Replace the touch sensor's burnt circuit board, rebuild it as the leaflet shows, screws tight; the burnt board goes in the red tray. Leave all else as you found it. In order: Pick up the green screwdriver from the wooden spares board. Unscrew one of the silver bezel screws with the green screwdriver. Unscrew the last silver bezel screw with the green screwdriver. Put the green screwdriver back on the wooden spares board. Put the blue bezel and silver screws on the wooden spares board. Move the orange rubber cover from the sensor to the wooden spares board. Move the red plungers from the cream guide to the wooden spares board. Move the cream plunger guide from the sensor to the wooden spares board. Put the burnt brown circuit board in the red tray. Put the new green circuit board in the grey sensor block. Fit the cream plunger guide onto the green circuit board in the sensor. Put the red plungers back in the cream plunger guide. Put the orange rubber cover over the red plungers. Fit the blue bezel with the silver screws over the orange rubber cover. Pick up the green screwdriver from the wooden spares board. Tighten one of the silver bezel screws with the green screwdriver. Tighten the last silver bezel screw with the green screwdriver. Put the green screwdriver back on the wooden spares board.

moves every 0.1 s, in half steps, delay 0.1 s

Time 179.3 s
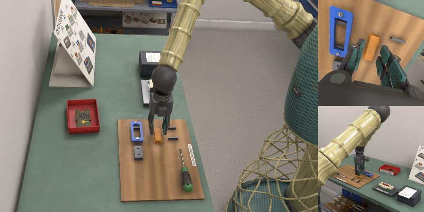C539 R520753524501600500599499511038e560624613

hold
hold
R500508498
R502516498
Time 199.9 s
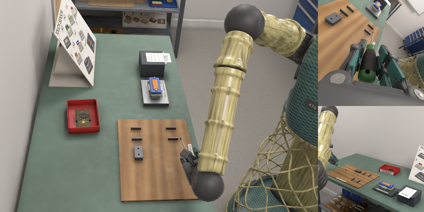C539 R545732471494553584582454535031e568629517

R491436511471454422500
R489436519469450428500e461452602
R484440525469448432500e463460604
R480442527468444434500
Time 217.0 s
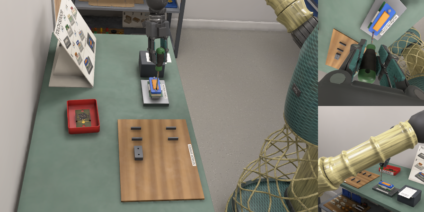C539 R516714586506596471597501525031e589627692

R514510501500590496500e539440489
R514510499500586496500e534426466
R515508493502584496500e530416446
R513508491502584494500
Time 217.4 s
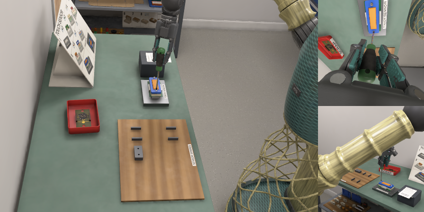C539 R519714586486595472591502459031e598612687

R511508491500582494500
R511508489500580496500
R509508489500580496500e519406367
R507508484500580496500e516420357
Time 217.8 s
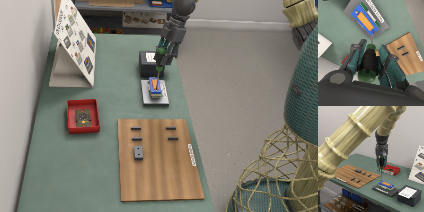C539 R521714584473595485551500414031e605590663

R505508484500580496500
R503506484500578496500
R499506484500582496500e510464352
R497506486498590498500e506478354
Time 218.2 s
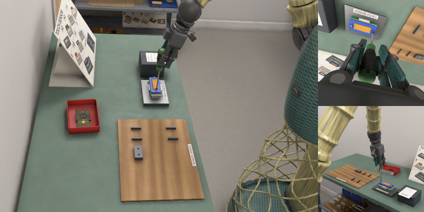C539 R522715582470595503493501400031e609577630

R495506486498596500500e504488356
R491506487498606500500e496502355
R487506485500614500500e490516359
R483506491500616500500e481528374
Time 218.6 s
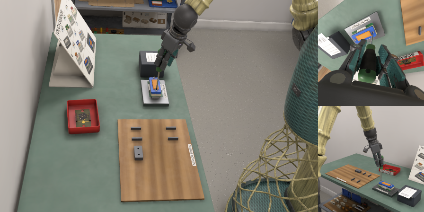C539 R521715579478596519434500425031e610576607

R482508493502618502500e475534394
R484508497502618504500e470538416
R486508503502618504500e469540430
R483508507502618502500e466540448
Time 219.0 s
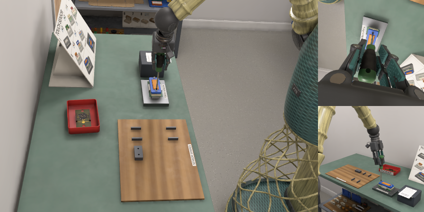C539 R517715577502596529400501504031e605583585

R485508509502612502500e467536460
R489508511502596502500e474528472
R495508512502572502500e483520481
R498508504504540502500e493512485
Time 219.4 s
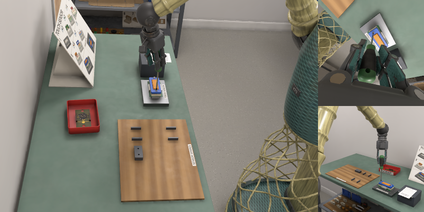C539 R513715579524596516440502580031e597590578

Re499506488
hold
R502508502
R502504504
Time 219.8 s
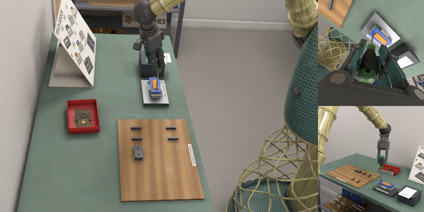C539 R513715579526595515449500586031e597591577

R500490504500494500500
R502476498502482500500
R506468494502460502500
R513470485502436502500
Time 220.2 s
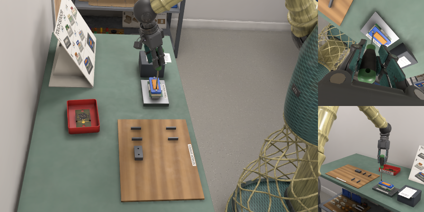C539 R513712579524596517441500581031e600588578

R515484485502410500500e533470518
R517496491500392500500e534464536
R520500497500386500500e537462551
R520498501500386500500e537462567
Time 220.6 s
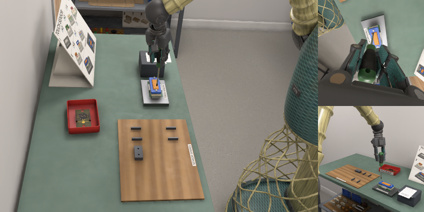C539 R517709577506596529402500522031e608581584

R520496503500386500500e532464584
R516498507500384498500e525468604
R513500511500384498500e518476624
R513502517498388500500e508490641
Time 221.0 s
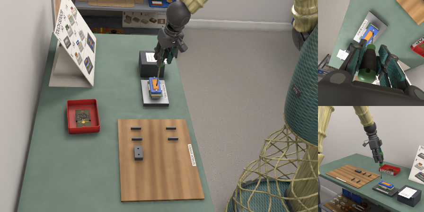C539 R520709578482595524422501438031e613574606

R509500517498398500500e500502648
R507500515500408500500e490518650
R501500514500414500500
R499500512500418500500
